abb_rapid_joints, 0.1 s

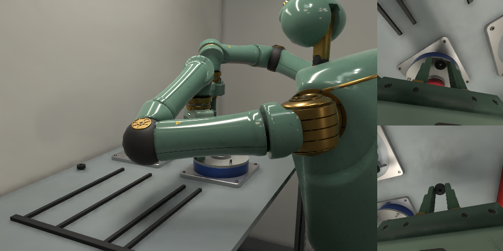R joints 127 40 -94 106 -113 115 -152, 525 -167 918, 0 0 -100, 0 -100 0, 22. L joints 99 28 -65 122 152 -147 -163, 438 98 882, -1 1 -100, 71 -71 -1, 37. Torso joints 147. Base. Camera 5 981 1195, 45 -86 -24, -89 -46 0
T_ROB_R: MoveAbsJ [126.8,39.7,-93.8,105.8,-112.7,114.6,-151.7], vmax, fine, tool0;
T_ROB_R: g_MoveTo 22.4;
T_ROB_L: MoveAbsJ [98.6,27.9,-65.3,121.9,152.0,-146.6,-163.2], vmax, fine, tool0;
T_ROB_L: g_MoveTo 36.5;
Set_torso [147.0];
Set_base [0.0,0.0,0.0];

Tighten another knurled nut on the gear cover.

T_ROB_R: g_MoveTo 0.0;
T_ROB_L: MoveAbsJ [100.9,27.9,-65.5,121.4,153.8,-146.1,-163.1], vmax, fine, tool0;
Set_base [-0.1,0.0,0.0];
